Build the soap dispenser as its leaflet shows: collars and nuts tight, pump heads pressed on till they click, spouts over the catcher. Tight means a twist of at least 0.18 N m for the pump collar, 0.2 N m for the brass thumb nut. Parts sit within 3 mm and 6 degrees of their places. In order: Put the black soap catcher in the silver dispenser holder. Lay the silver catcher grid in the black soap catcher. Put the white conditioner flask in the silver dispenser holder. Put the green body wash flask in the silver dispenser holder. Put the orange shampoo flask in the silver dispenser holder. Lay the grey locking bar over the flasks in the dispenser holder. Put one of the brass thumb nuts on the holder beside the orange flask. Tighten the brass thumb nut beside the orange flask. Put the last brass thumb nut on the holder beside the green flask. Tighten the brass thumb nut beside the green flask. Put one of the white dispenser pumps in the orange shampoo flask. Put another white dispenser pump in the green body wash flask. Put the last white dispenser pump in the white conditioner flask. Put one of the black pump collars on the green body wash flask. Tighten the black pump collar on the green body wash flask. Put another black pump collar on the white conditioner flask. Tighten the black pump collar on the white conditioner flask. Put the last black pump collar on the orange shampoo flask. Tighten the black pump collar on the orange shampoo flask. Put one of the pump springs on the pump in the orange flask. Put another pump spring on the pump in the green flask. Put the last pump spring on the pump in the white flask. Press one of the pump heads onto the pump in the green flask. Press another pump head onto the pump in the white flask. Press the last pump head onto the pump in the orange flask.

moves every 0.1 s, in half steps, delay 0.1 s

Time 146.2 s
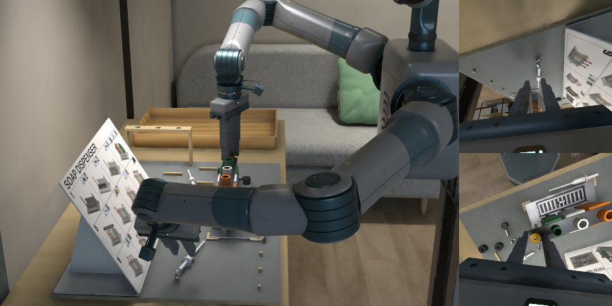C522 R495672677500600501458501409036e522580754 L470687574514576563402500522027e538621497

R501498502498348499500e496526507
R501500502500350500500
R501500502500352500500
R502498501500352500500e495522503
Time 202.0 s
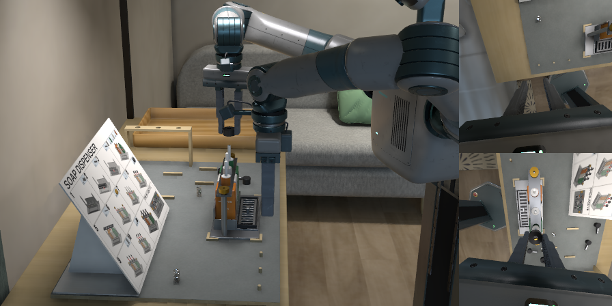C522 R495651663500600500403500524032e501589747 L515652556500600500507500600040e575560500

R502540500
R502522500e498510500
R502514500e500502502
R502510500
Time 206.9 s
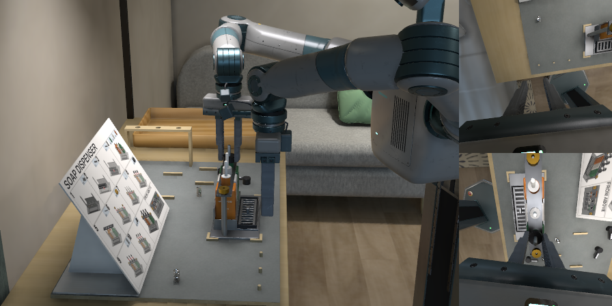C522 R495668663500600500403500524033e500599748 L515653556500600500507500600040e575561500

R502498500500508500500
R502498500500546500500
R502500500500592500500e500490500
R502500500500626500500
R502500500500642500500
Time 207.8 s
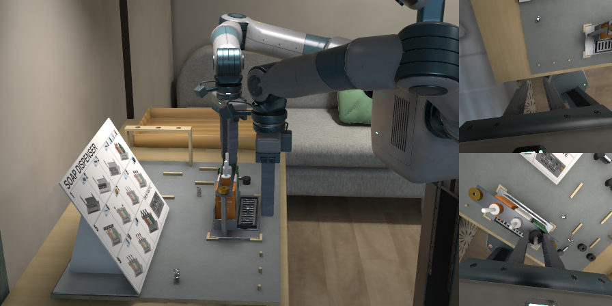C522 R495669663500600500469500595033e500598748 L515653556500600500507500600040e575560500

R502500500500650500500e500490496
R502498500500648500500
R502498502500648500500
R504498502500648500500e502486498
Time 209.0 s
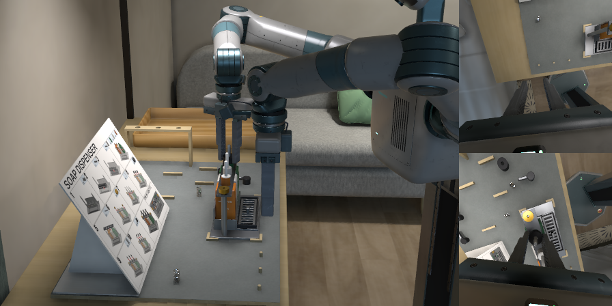C522 R495669663500600500580500440033e501592748 L515653556500600500507500600040e575560500

R504498502500648500500
R504498502500648498500e502486496
R504500500500648498500
R504500500500648498500
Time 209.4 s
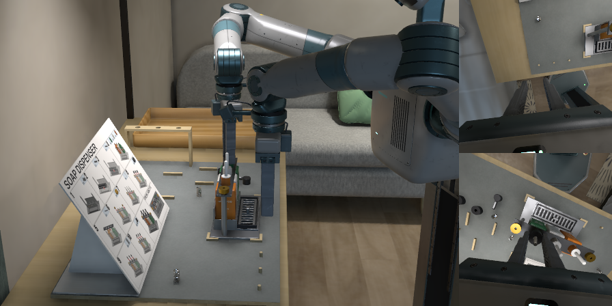C522 R495669663499600500509500400033e501591748 L515653556500600500507500600040e575560500

R504500500500650500500
R504500500500650500500e500488494
R502500500500648500500
R502500500500616498500
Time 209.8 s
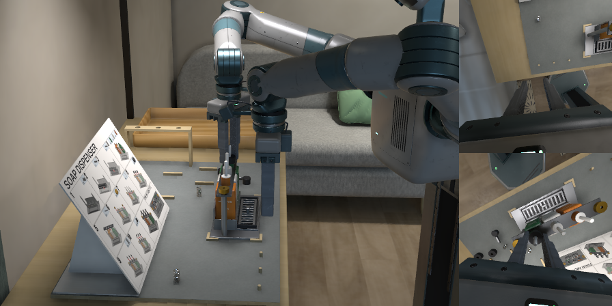C522 R495669663500600500431500427033e502588747 L515653556500600500507500600040e575560500

R502498500500570498500
hold
hold
hold
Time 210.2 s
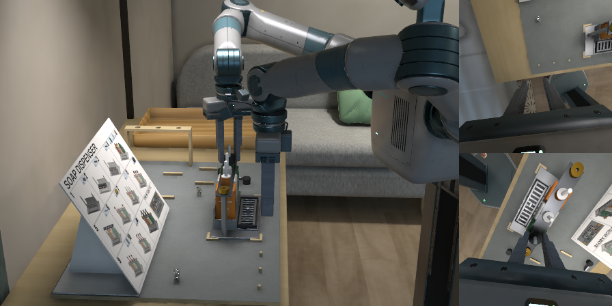C522 R494669663500600500405500470033e502587747 L515653556500600500507500600040e575561500

R504498500
R504498500500500500515
R504498500500500500511
hold
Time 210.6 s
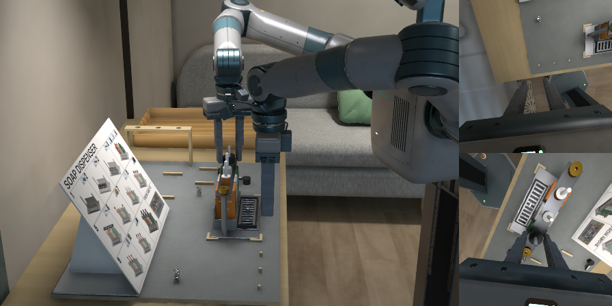C522 R495669663500600500404500471048e502587747 L515653556500600500507500600040e575560500

hold
R502498500500486500500
R502498500500444500500e498500498
R502498500500400500500
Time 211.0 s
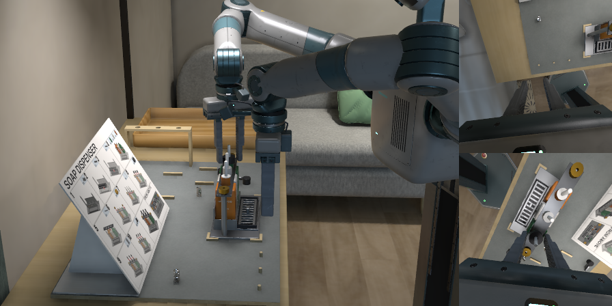C522 R495669663500600500406500467044e502587747 L515653556500600500507500600040e575560500

R502498500500368500500
R502498500500356500500e496514500
R502498500500352500500
R502498502500352502500
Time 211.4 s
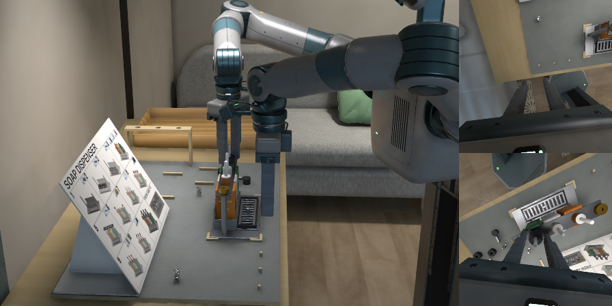C522 R495669663501600500450500413044e501589747 L515653556500600500507500600040e575560500

R502498500500350502500e496514500
R502500500500350500500
R502498500500350500500e496510498
R502500500500352500500
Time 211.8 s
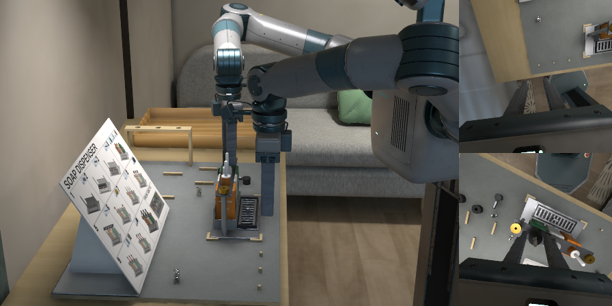C522 R495669663500600500532500405044e501591747 L515652556500600500507500600040e575560500

R502500500500352500500
R502500500500352500500e498510502
R502498500500350500500
R502498502500350500500
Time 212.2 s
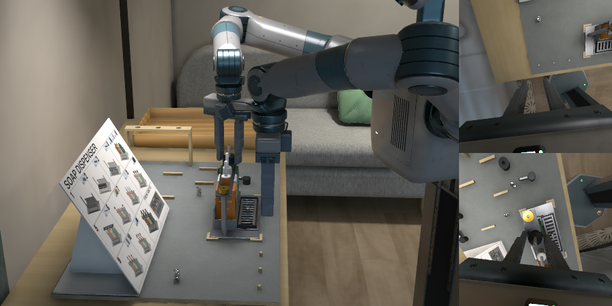C522 R495669663500600500595500470044e501593747 L515653556500600500507500600040e575560500

R502498500500350500500e498510502
R502498500500352500500
R502498500500352500500
R502498500500350500500e496514496
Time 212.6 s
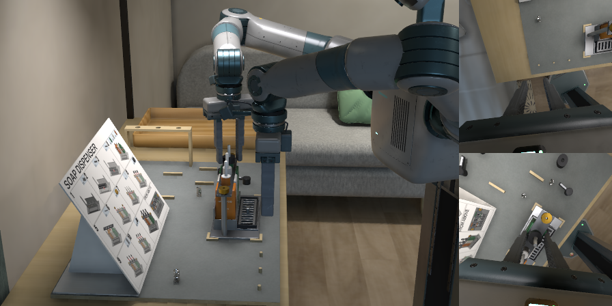C522 R495669663500600500586500551044e500595748 L515652556500600500507500600040e575560500

R502498500500350500500
R502498500500350500500e498506498
R502498502500352500500
R502498502500352500500
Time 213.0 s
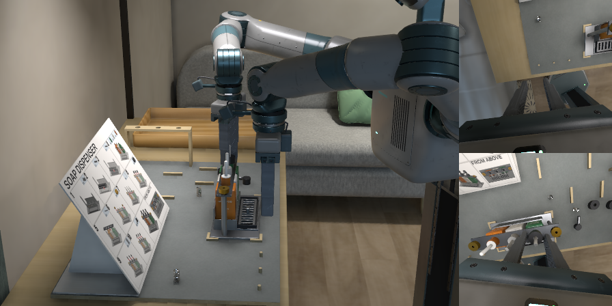C522 R495669663500600500518500598044e500596748 L515653556500600500507500600040e575560500

R502498500500352500500
R502498500500350500500e496512494
R502500500500350500500
R502498500500350502500e498504496
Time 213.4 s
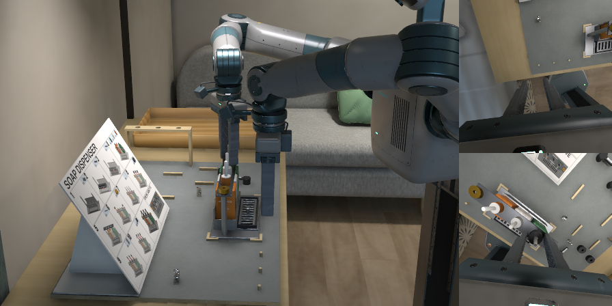C522 R495669663501600500439501579044e500599748 L515652556500600500507500600040e575560500

R504498500500356502500
R504498500500394502500
R504498500500440500460
R502498500500476500460
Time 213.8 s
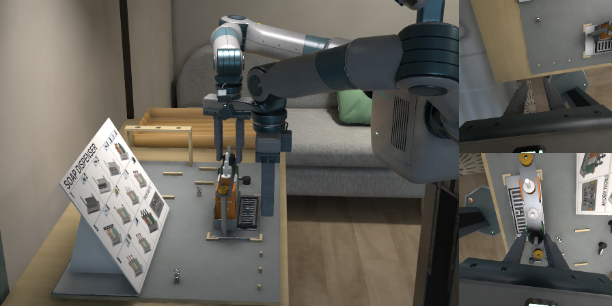C522 R495669663500600500404500528044e500599748 L515653556500600500507500600040e575560500

R502498500500492500467
hold
R502498502502506500500
R502498502502544500500
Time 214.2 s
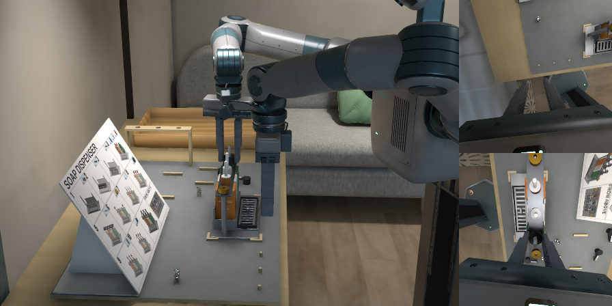C522 R495669663500600500402500522033e500600748 L515653556500600500507500600040e575560500

R502498500500588500500e500490496
R502498500500624500500
R502498500500642500500
R502498500500648500500
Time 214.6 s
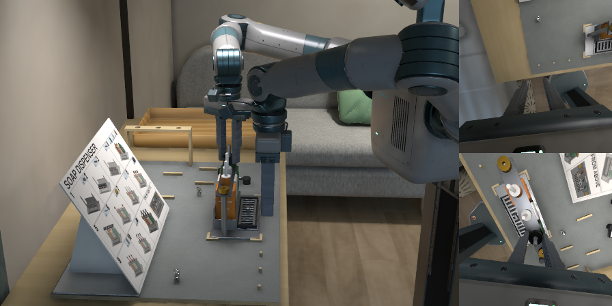C522 R495669663500600500424501565033e500599748 L515653556500600500507500600040e575561500

R502500500502650500500e498490494
R502500500502648500500
R504498500502648500500
R504498502502650500500e500488498
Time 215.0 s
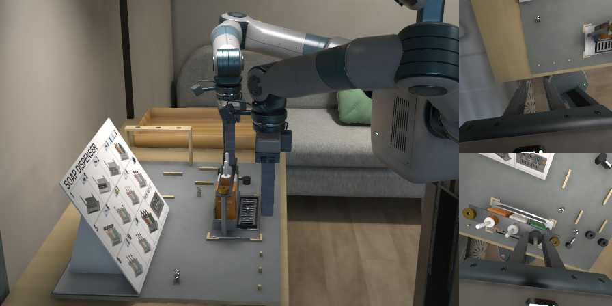C522 R495669663500600500508500600033e500597748 L515652556500600500507500600040e575560500

R502500502500650500500
R502500502500650500500
R502500502500650500500e500488496
R504498500500650498500
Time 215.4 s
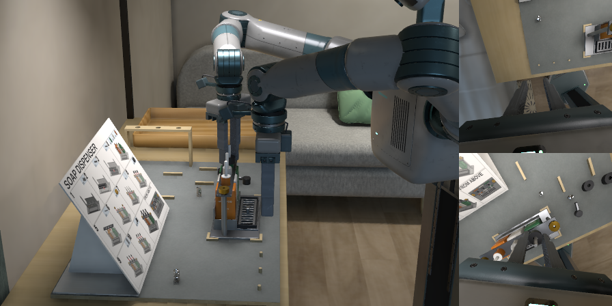C522 R495669663499600499573501568033e501596748 L515653556500600500507500600040e575561500

R504498500500648498500
R504498500500648498500e500488496
R504498502500648498500
R504498502500650498500
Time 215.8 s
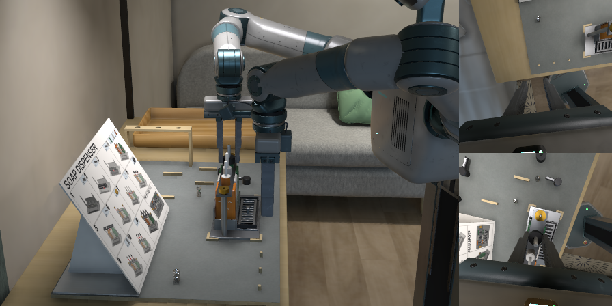C522 R495669663499600500598501481033e501593748 L515653556500600500507500600040e575560500

R504498500500650498500e500490496
R504498500500650498500
R504498500500650498500
R504498500500650500500e500490496
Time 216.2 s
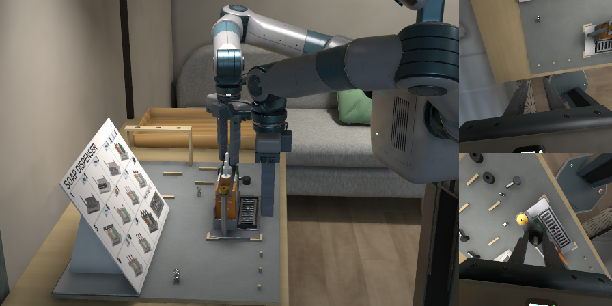C522 R495669663500600500560500420033e501592747 L515653556500600500507500600040e575561500

R504498500500650500500
R504498500500648500500e500486496
R502498500500648500500
R502500500500648500500
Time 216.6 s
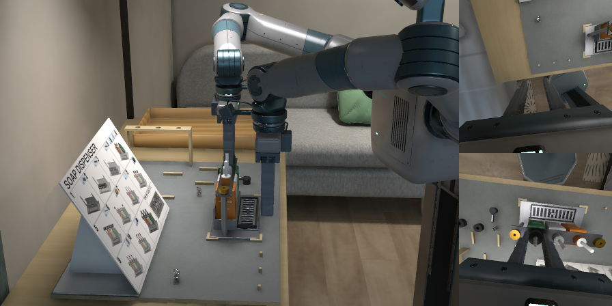C522 R495670663500600500480500402033e501590747 L515652556500600500507500600040e575560500

R502498500500650500500e500490494
R502498500500650500500
R502498500500620500500e502486496
R502498500500574500500
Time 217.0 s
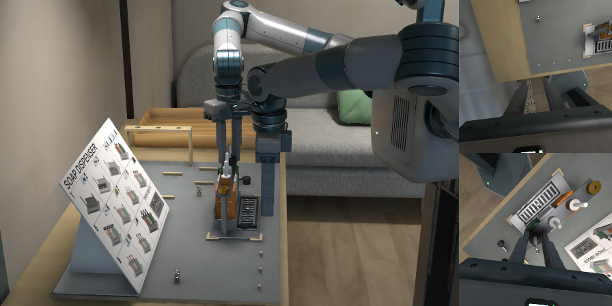C522 R495670663500600500414500450033e501589747 L515653556500600500507500600040e575560500

hold
hold
R502498500500504500500
hold
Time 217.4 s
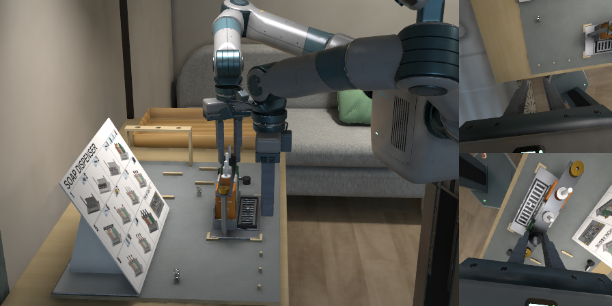C522 R495670663500600500405500470033e502587747 L515653556500600500507500600040e575560500

hold
R502498500500500502514
R502498500500500502511
hold
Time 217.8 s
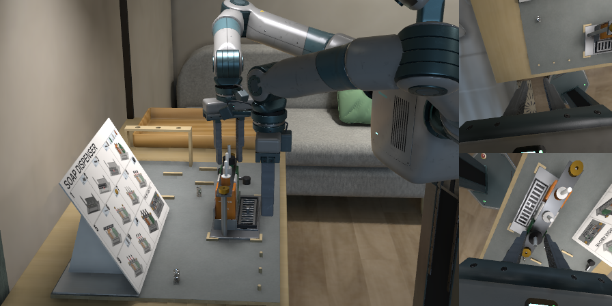C522 R495670663500600500404500471047e502587747 L515652556500600500507500600040e575560500

R504498500500500500500
R504498500500490500500
R502498500500448500500
R502498500500404500500
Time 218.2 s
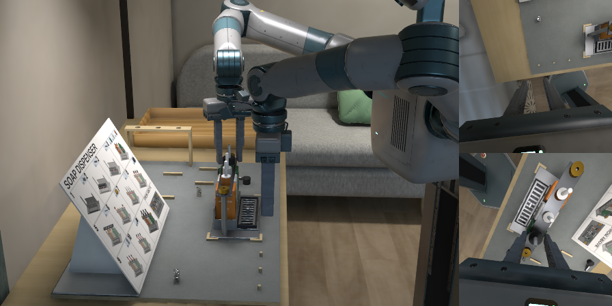C522 R495670663500600500405500468044e502587747 L515653556500600500507500600040e575560500

R502498500500370500500e496512500
R502498500500356500500
R502500500500352500500
R502500500500352500500e496514500
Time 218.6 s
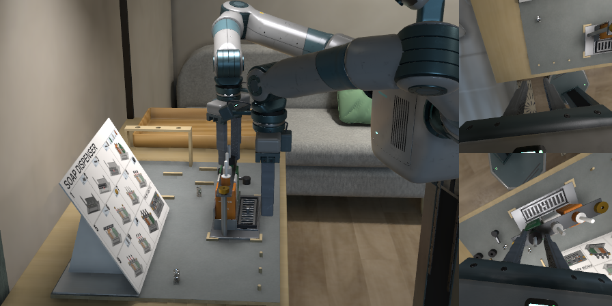C522 R495670663500600500448500414044e501589747 L515652556500600500507500600040e575560500

R502498500500352500500
R502498500500350500500
R502498500500350500500e498510502
R502498500500350500500
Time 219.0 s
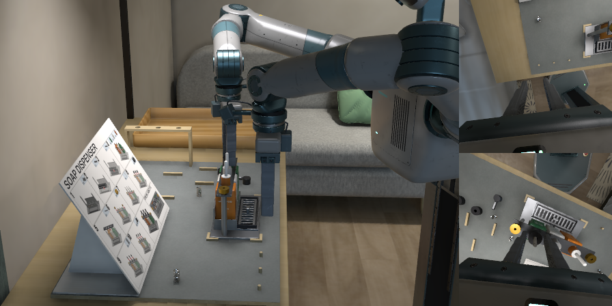C522 R495670663500600500529500404044e501591747 L515653556500600500507500600040e575560500

R502498502500352500500
R502498500500352500500e496514500
R502498500500350500500
R502498500500350500500e498506502
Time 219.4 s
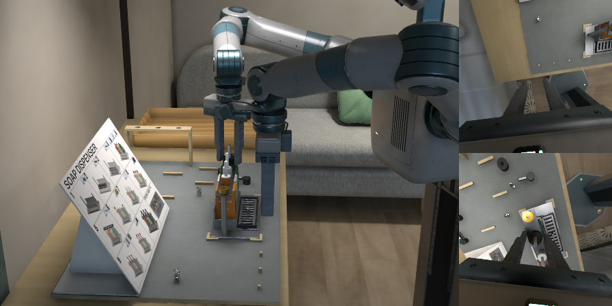C522 R495670663500600500591500458044e501593747 L515652556500600500507500600040e575560500

R502500500500350500500
R502498500500352500500
R502498500500352500500e498510500
R502498502500352500500
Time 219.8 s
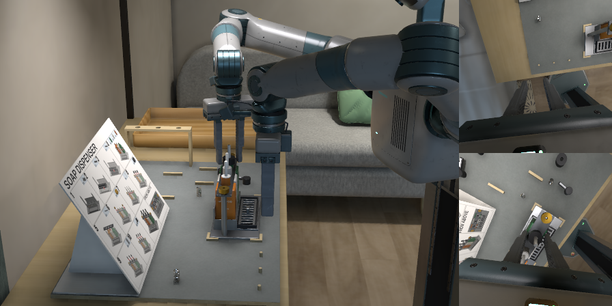C522 R495670663500600500591500540044e500595748 L515653556500600500507500600040e575560500

R504498502500350500500
R504498500500350500500e498510498
R502498500500350500500
R502498500500352500500
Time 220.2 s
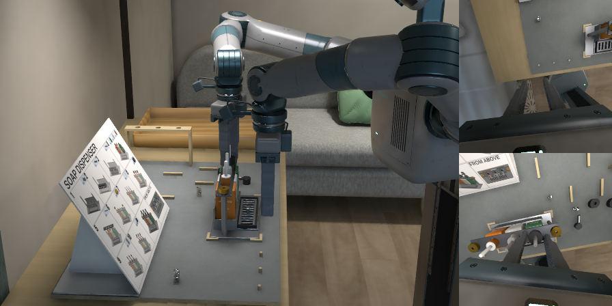C522 R495670663500600500520500598044e500597748 L515653556500600500507500600040e575561500

R502498500502352500500e496508498
R502498500502350500500
R502498500500350500500
R502500500500350500500e498508500
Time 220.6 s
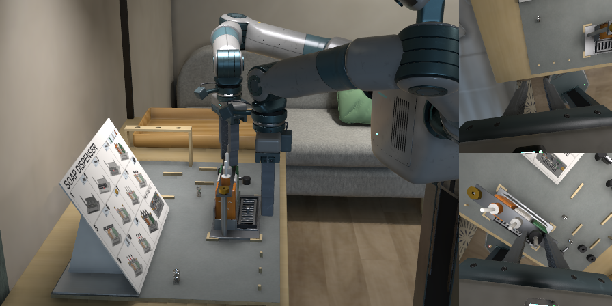C522 R495670663500600500449500586044e500598748 L515652556500600500507500600040e575561500

R502498502500354500500
R502498502500390502500
R502498500500434500460
R502498500500474500460
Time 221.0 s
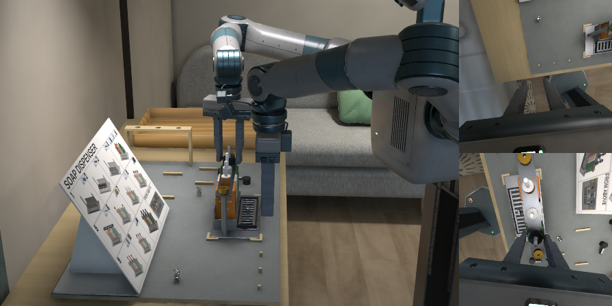C522 R495670663500600500403500526032e500600748 L515653556500600500507500600040e575561500

R502500500500492500490
R502498500500498500490
R502498500500504500490
R502500500500538500500
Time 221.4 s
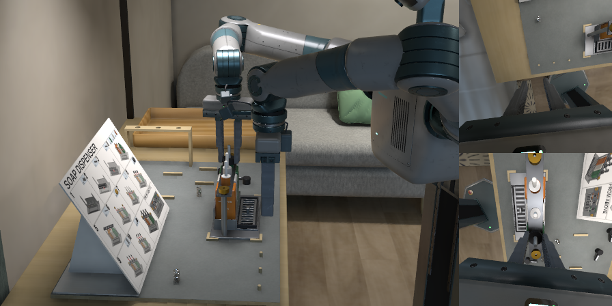C522 R495670663500600500402500522032e500600748 L515653556500600500507500600040e575561500

R502500500500584500500e498496494
R502500500500622500500
R502500500500640500500e500488496
R502500500500646500500
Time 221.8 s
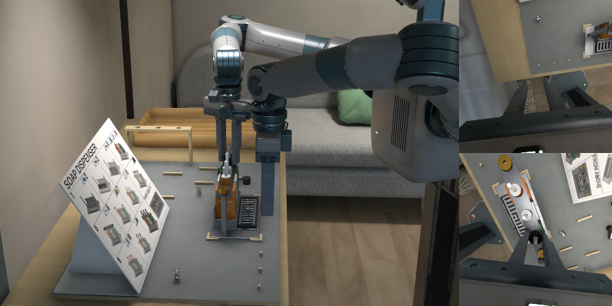C522 R495670663500600500422500563032e500599748 L515652556500600500507500600040e575560500

R502500500500648500500
R502500500500650500500e500492496
R502500500500650500500
R502500500500650500500
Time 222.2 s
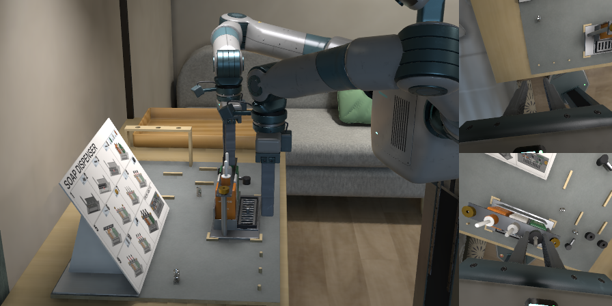C522 R495670663500600500506500600032e500597748 L515653556500600500507500600040e575561500

R502500500500650500500e500488498
R502500502500650500500
R502500502500650500500
R502500502500648500500e500492496
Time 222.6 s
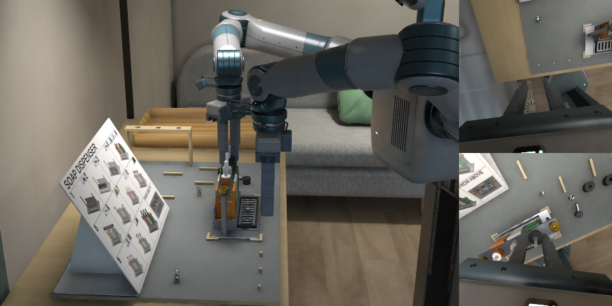C522 R495670663500600500571500570032e500596748 L515652556500600500507500600040e575560500

R502500502500648498500
R502500500500648498500
R502500500500650500500e500488498
R504500500500650500500
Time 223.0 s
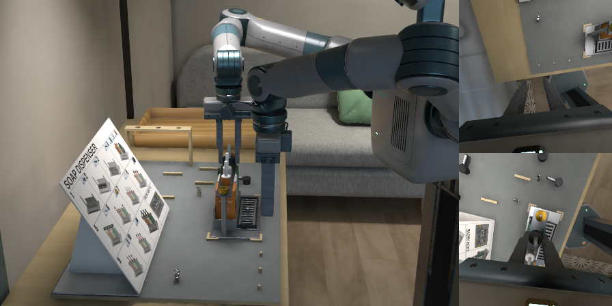C522 R495670663500600500599500483032e501594748 L515653556500600500507500600040e575560500

R504500500500650500500
R504500500500650500500e500488498
R502500500500648500500
R502500500500648498500
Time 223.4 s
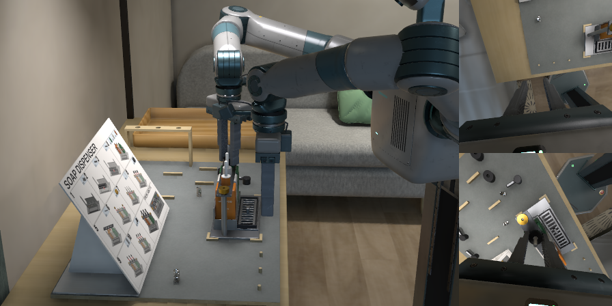C522 R495670663500600500561500421032e501593747 L515653556500600500507500600040e575560500

R502500500500648500500e500490500
R504500500500648500500
R504500500500616500500
R504500500500572500500
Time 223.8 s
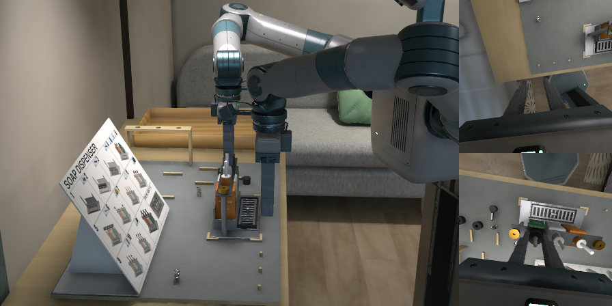C522 R494670663500600500484500401032e501591747 L515653556500600500507500600040e575560500

hold
hold
hold
hold
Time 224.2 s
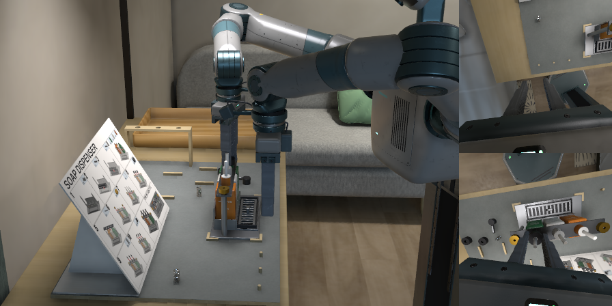C522 R495670663500600500465500406033e501590747 L515652556500600500507500600040e575560500

R502500502500506500514
R502500502500504500512
hold
hold
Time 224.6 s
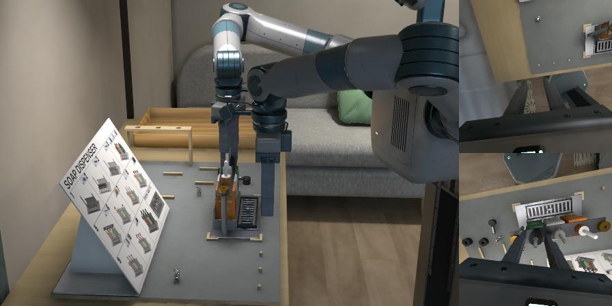C522 R495670663500600500463500407047e501591747 L515653556500600500507500600040e575560500

R502496500
hold
R502490500
R502470500
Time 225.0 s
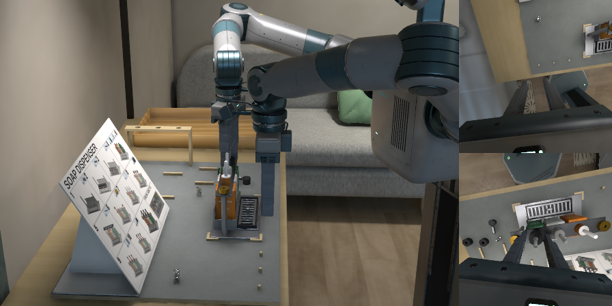C522 R495670663500600500463500407045e501590747 L515653556500600500507500600040e575560500

R502442500500492500500
R502412500500472500500e512458501
R500400506500448500500e517456507
R500418526500428500500e524472524
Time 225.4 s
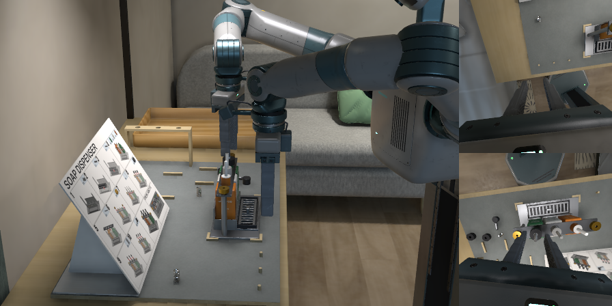C522 R495659663500600500475500403045e503585748 L515652556500600500507500600040e575560500

R498450552500418500504
R496492581500412500500
R493522601500410500497
R492546615500408500500
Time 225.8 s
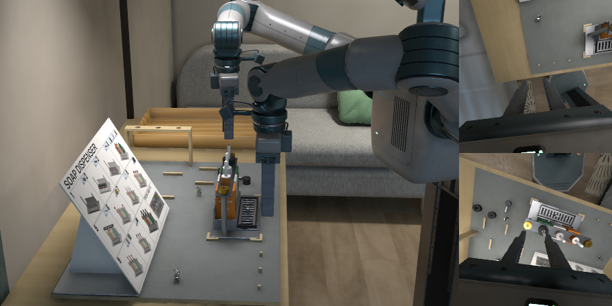C522 R494653672500600500516500401047e507585754 L515653556500600500507500600040e575560500

R490558621500408500500
R491566625502410500500e577564593
R491568627502410500500e582560586
R493572627502410500500e588554582
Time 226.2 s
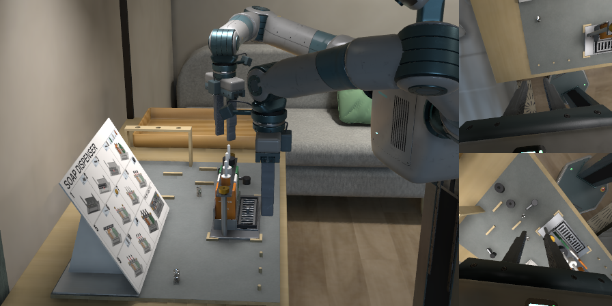C522 R491664694500600500567499426046e522599774 L515652556500600500507500600040e575560500

R493574625500410502505
R495576623500410502500
R494574613500416502497
R496566586502430502500
